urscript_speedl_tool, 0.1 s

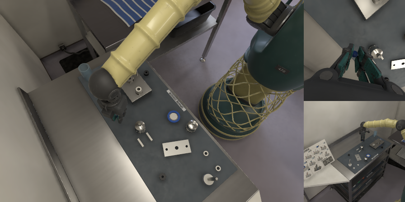R -119 646 244, 0 100 0, 94 0 -35, 15. Camera 755, 1 90 43, 100 -2 0

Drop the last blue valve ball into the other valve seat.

speedl(in_tool([0.148, 0.015, -0.025, 0.00, 0.00, 0.00]), a=5)
rq_move(233)
